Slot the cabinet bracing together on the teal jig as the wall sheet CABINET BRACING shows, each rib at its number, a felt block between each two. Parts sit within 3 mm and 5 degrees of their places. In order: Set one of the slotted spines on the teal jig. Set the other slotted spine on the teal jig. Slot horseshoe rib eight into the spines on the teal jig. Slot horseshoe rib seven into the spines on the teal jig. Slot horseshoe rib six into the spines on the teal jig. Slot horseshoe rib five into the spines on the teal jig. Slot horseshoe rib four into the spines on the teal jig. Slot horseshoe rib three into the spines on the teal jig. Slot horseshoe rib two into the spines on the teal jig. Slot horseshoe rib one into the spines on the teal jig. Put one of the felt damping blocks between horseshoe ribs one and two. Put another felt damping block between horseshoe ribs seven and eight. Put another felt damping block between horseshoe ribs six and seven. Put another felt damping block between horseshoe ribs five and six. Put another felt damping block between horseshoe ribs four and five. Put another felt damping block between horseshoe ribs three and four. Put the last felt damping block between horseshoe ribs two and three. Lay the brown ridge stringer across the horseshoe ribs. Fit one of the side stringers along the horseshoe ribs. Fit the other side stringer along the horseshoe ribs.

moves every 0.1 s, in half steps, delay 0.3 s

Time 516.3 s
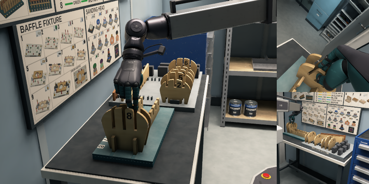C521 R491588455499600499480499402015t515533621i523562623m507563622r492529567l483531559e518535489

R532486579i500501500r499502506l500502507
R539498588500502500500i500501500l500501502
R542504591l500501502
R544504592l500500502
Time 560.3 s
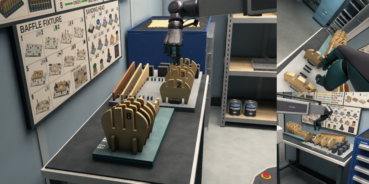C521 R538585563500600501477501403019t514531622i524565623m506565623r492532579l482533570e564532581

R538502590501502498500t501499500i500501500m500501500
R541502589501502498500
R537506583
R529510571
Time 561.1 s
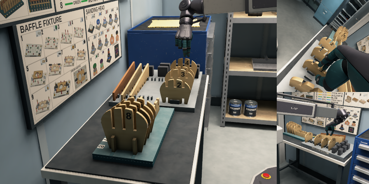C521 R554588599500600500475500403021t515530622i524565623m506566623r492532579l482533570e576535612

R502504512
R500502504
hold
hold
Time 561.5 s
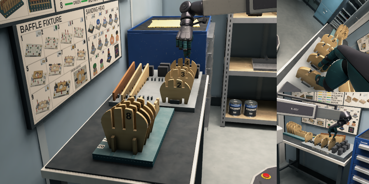C521 R555590604500600500474500404021t515530622i524565623m506566623r492532579l482533570e577537616

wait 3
R499500497
hold
R498500499
hold
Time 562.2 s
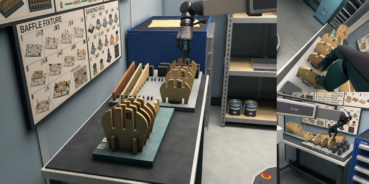C521 R555590604500600500474500404021t515530622i524565623m506566623r492532579l482533570e577537616

hold
R498506499
R496510500501498498500
R496516500
R498522499
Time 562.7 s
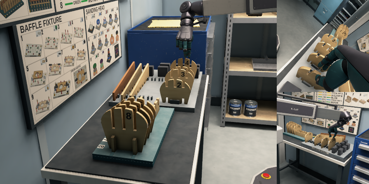C521 R555591604500600500474500404021t515530622i524565623m506566623r492532579l482533570e577537616

R498522499
R498520499
R498514499
R500510500
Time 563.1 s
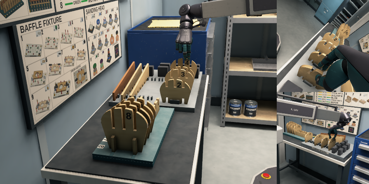C521 R554595604500600500475500403021t515530622i524565623m506566623r492532579l482533570e576541616

R500506500
hold
hold
Rt500502500i500496499m500498500
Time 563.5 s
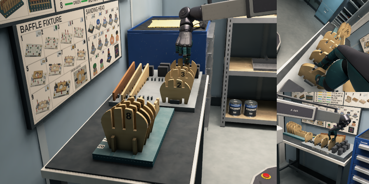C521 R554597604500600500475500403021t515530622i524565623m506566623r492532579l482533570e576543616

Rt500505500i500493499m500495500
Rm500495500
Rt500504500i500498500m500495500
Rt500504500i500497499m500495500
Ri500495499m500495500
Ri500497499m500494500
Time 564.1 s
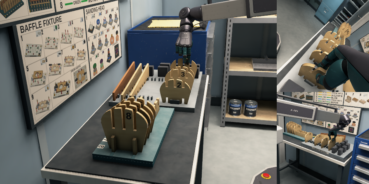C521 R554597604500600500475501403011t515534622i524559622m506561623r492532579l482533570e576543616

Rt500504499i499504501m500498499
Rt501513495i499501500m499495497r500499496l501499498
Rt502520491i498496499m499492495l501499496
Rt502519491i499493498m499489494r500499496
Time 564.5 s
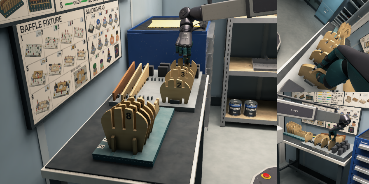C521 R554597604500600500475501403007t515535622i524557622m507556624r492532579l482533570e576543616

Rt502518492i499492498m499487494r500499496l502499496
Rr500499496l502500496
Rt502518492m499487494r500499496l501500496
Rr500499496l501499496
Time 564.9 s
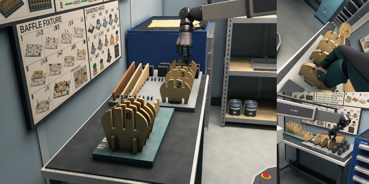C521 R554597604500600500475500403004t515539621i523558622m506557623r492531575l483531566e576543616

Rt502519492r500499496l500499496
Rr500499496
Rr500499496l500500498
Rr500500496l500501498
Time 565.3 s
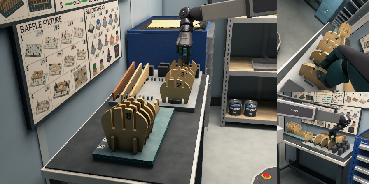C521 R554597604500600500475500403004t515538621i523558622m506557623r492529570l484530561e576543616

R498498499
R498492499r500500497
R498486499
R498476499
R496468498
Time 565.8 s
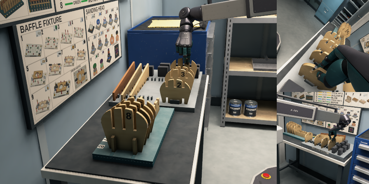C521 R554597604500600500475500403004t515538621i523557622m506557623r492529565l483531557e576542616

R491464501
R484460502
R467462506
R447464512
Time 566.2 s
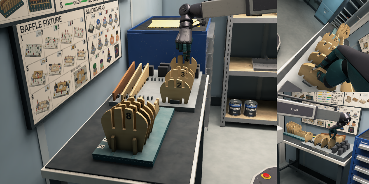C521 R554591604500600500475501403004t515538621i523558622m506556623r492529565l483531557e576536616

R427466519
R415468523
R408468522
R413468515
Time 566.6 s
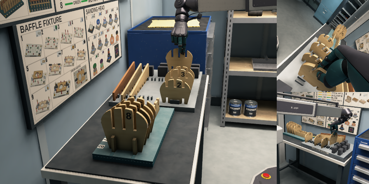C521 R545583606501600500475501403004t515538621i523558622m506556623r492529565l483531557e565530619

R425472497
R441478475
R458488445
R473494421
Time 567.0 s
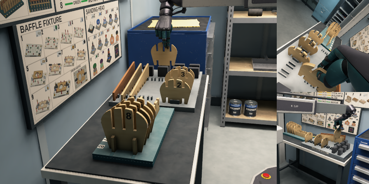C521 R526576609501600500475501403004t515538621i523558622m506556623r492529565l483531557e547524622

R479498411
R481498412
R479500411
R476500412
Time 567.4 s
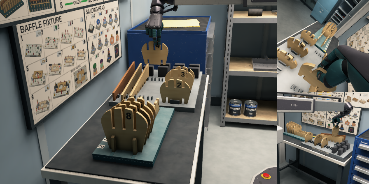C521 R517573596501600501475501403004t515538621i523558622m506556623r492529565l483531557e541522608

R477498410
R480496409
R482498408
R483502411
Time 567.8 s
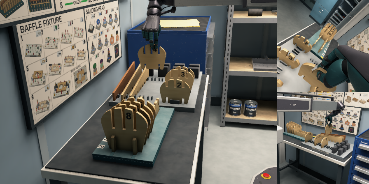C521 R512573576501600501475501403004t515538621i523558622m506556623r492529565l483531557e538522591

R482504410
R480502409
R480502409
R480502409t501518492r500500498
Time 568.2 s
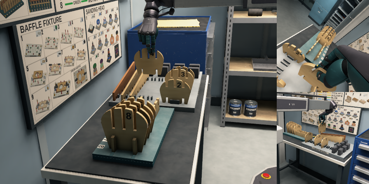C521 R509573555501600501475501403004t515538621i523558622m506556623r492529565l483531557e535522573

R482502410
R482502410
R486502409499498502500
R489504407499496502500
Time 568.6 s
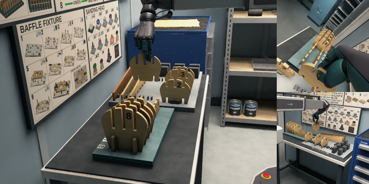C521 R504574535501600501475501403004t515538621i523558622m506556623r492529564l483531557e531523555

R493502408499496502500
R497500410497496501500
R499502419497496501500
R497506429499496502500
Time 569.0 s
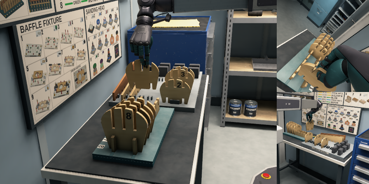C521 R501575513500600501477501403004t515538621i523558622m506556623r492528564l483531557e529523536

R494510441
R493512454499498502500
R493518465
R493524471
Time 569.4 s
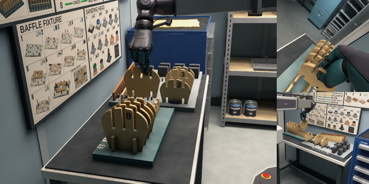C521 R501576496499600501479501402004t515538621i523558622m506556623r492528564l483531557e528525522

R494522478
R495518485
R496510490
R499504491
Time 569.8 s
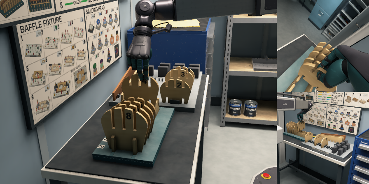C521 R499581488499600501480501402004t515538621i523558622m506556623r492528564l483531557e526529516

hold
R500500500
hold
hold
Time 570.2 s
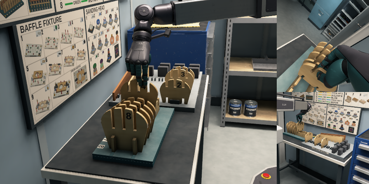C521 R499583485499600501480501402004t515538621i523558622m506556623r492528564l483531557e526531514

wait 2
R500498504
hold
R500498504
R501498503
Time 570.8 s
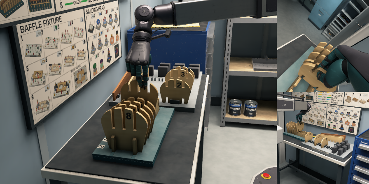C521 R499583485499600501480500402004t515538621i523558622m506556623r492528564l483531557e526531514

hold
hold
R500498500
R499500497
R501502498
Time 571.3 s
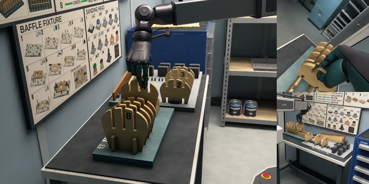C521 R499583485499600501480500402004t515538621i523558622m506556623r492528564l483531557e526531515

R500506500
R500508500
R499510502t500518492m499487493
R499512502
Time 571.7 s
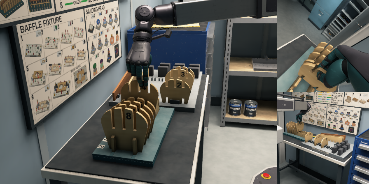C521 R499584484499600501480500402004t515538621i523558622m506556623r492528564l483531557e526531514

R499514502
R499514502
R499512502
R499508502
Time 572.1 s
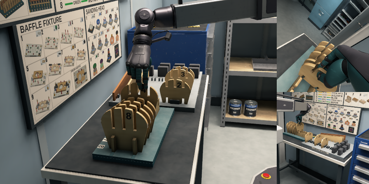C521 R499587484499600501480500402004t515538621i523558622m504556623r492528564l483531557e526534514

R500504500
hold
R501500503
hold
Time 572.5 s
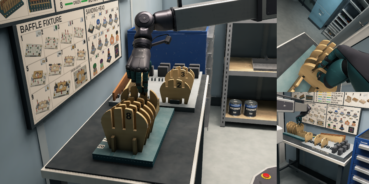C521 R499589484499600501480500402004t515538621i523558622m504556623r492528564l483531557e526536514

hold
hold
R501500503
hold
R501500503
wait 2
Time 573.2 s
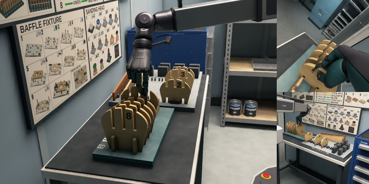C521 R499589484499600501480500402004t515538621i523558622m504556623r492528564l483531557e526536514

R501502503
R501506503
R500508504
R498508504
R499506502
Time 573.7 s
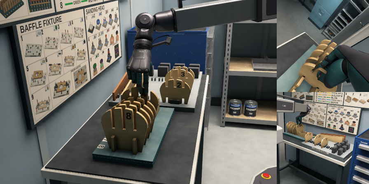C521 R499590484499600501480500402004t515538621i523558622m504556623r492528564l483531557e527537514

R501506503t499518492i499492497
R501504503
R501504503
hold
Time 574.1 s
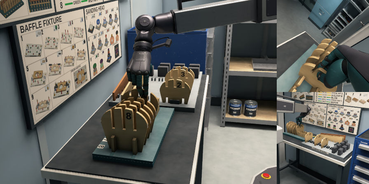C521 R499592484499600501480500402004t515538621i523558622m504556623r492528564l483531557e527538514

R499500502
hold
hold
R501502503
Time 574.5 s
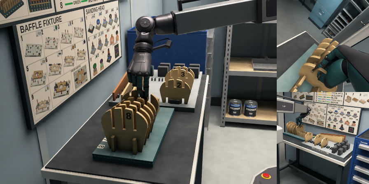C521 R499592484499600501480500402004t514538621i523558622m504556623r492528564l483531557e527539514

R501506503
R501508503
R499510502
R499512502
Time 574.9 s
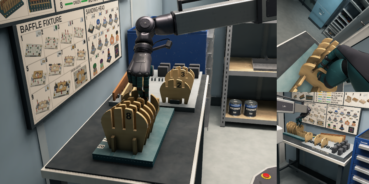C521 R500593485499600501480500402004t514538621i523558622m504556623r492528564l483531557e527539514

R501512503
R501510503
R502506501
R500504500
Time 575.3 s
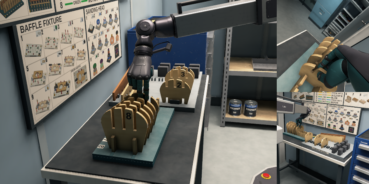C521 R500596485499600501480500402004t514538621i523558622m504556623r492528564l483531557e527542514

hold
hold
Rt501514495i498494498m501490495
Rt500505499i499498500m501497499r500500499
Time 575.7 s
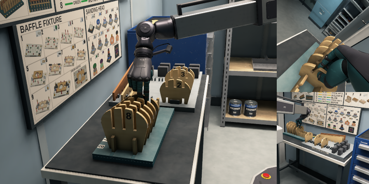C521 R500597484499600501480500402004t514538621i523557621m504556623r492528564l483531557e527543514

Rt500499500i501500500m499500500r500500501
Ri501501500m499501500r499500500
Rr500500499
R501500503t500500499i500503500m500501499r500500499
Rt500499499i500505500m500502499
Rt500498500i500502500m500502500
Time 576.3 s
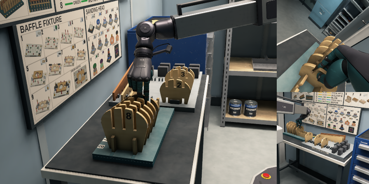C521 R500597484499600501480500402008t514536622i524559622m504557623r492528565l483531557e527543514

Rt500499500i500499499
Rt501498500i500501500m501503500r500500504l500500506
Rt501498500m502503500r499501509l500500505
Rl499501509
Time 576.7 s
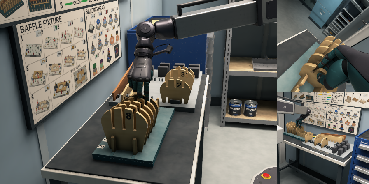C521 R500597484499600501480500402011t514534621i524562622m504560623r492528564l483531557e527543514

Rt501499501i500501501l500500504
R499498502i500499501r500502504l500501506
R499488502r500501503
R499476502i500499500
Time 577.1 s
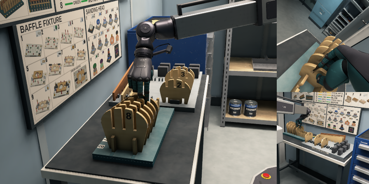C521 R500597484499600501480500402016t515532622i524564623m506562623r492529573l482531565e527543514

R500462504r500500501l500501502
R504456510i500501500m500501500r500501501l500501502
R517462527
R531472546498502499500t500499500
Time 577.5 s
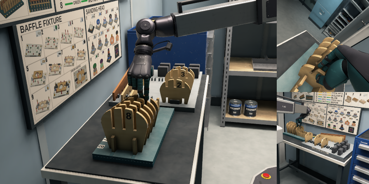C521 R500592485499600501480500402015t515532622i524562623m506563623r492531577l482532568e527538514

R541486563l500500501
R547498574i500501500
R546500580501502498500l500500501
R544500581m500501500
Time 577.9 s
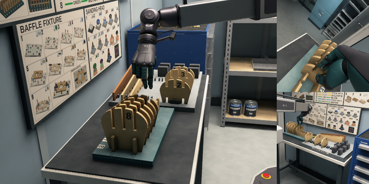C521 R506586494499600500479500402017t515532622i524563623m506563623r492532578l482533570e534533522

R544500581501502498500
R545500580t500499500
R544500581501502498500
R546502582i500501500m500501500
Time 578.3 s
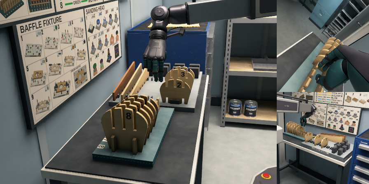C521 R516586511499600500478500403018t515531622i524564623m506564623r492532578l482532570e544533537

R549502584501502498500
R548500581
R547500579501502498500
R547502574501502498500t500499500
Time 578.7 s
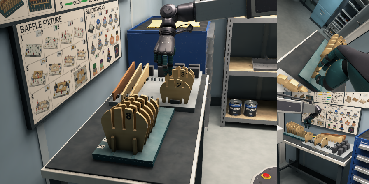C521 R527586529499600500476500403019t515530622i524565623m506565623r492532578l482532570e554533552

R549504575
R547508574501502498500
R534512569
R523516558
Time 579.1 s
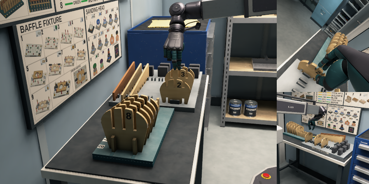C521 R538586546499600500475500403020t515530622i524565623m506565623r492532578l482532570e564533566

R515518547
R508514538
R504510528
R501508518
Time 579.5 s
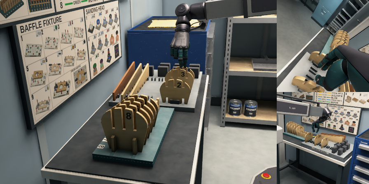C521 R544590559500600500474500403021t515530622i524565623m506565623r492532578l482532570e570536577

R499504508
hold
hold
hold
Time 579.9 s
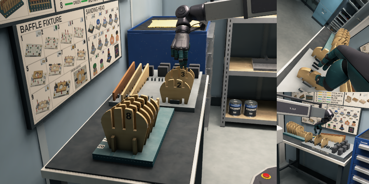C521 R544591563500600500474500403021t515530622i524565623m506565623r492532578l482532570e570537581

hold
R498502499
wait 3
R497506501
R496514500
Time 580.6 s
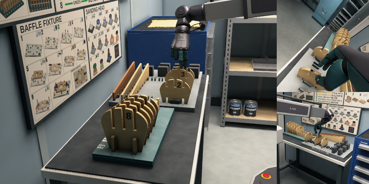C521 R544592563500600500474500403021t515530622i524565623m506565623r492532578l482532570e570538580

R496518500
R497520501
R497522501
R498520499
R498516499
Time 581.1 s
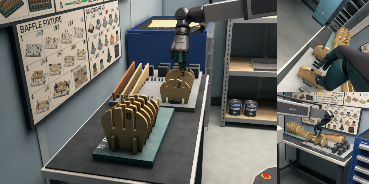C521 R544595563500600500474500403021t515530622i524565623m506565623r492532578l482532570e569541581

R500510500
R500504500
hold
hold
